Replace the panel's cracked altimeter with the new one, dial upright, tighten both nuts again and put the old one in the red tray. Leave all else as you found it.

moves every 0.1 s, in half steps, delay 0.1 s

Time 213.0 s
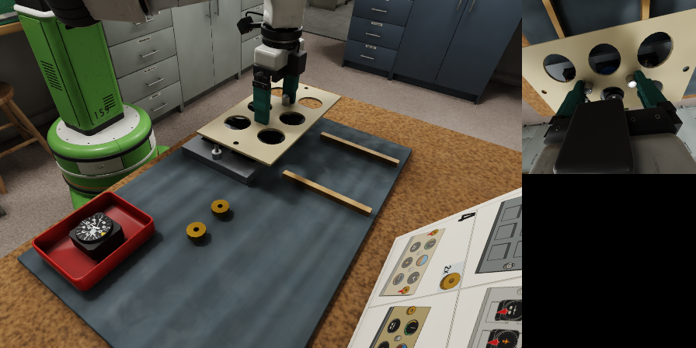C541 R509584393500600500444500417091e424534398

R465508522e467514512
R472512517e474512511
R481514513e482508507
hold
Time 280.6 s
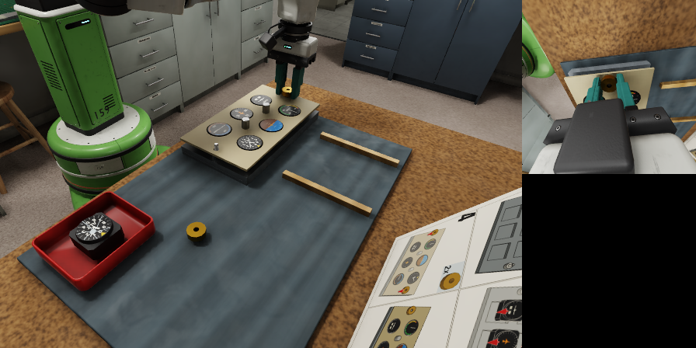C541 R519592425499600498586500448028e439528396

R500498500500580500500
R498498500500582500500
R498498500500582500500
R500498500500580500500
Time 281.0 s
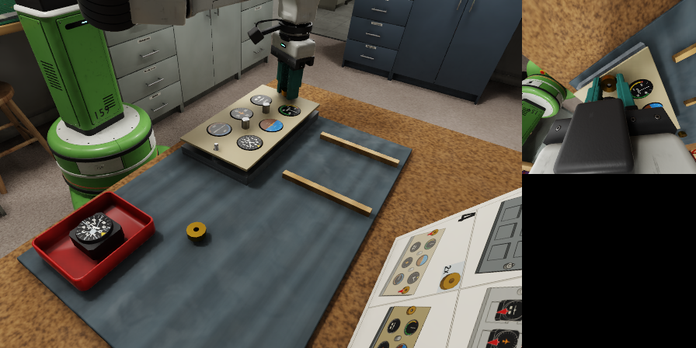C541 R518592425498600499546500411028e438536399

R500498500500580500500
R500498500500580500500
R500498500500580500500
R500498500500580500500
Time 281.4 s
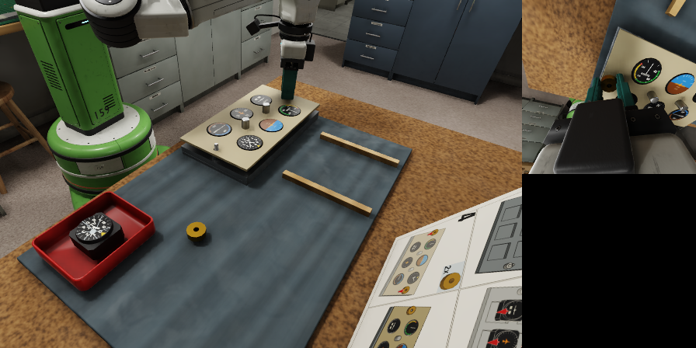C541 R518592425498600500488500401028e437545405

R500498500500580500500
R500498500500580500500
R500498500500580500500
R500498500498580500500
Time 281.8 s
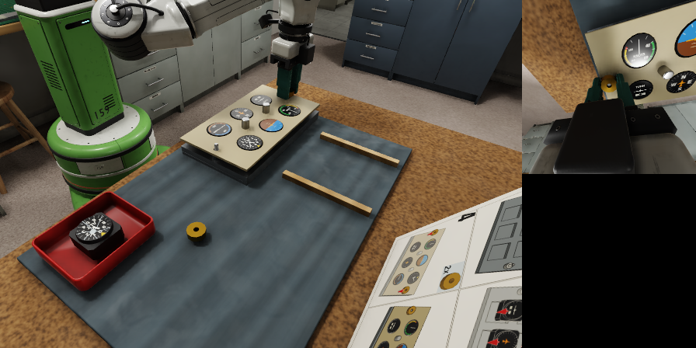C541 R519592426498600502434500425028e437554412

R500498500498580500500
R500498500500580500500
R500498500500580500500
R500498500500580500500
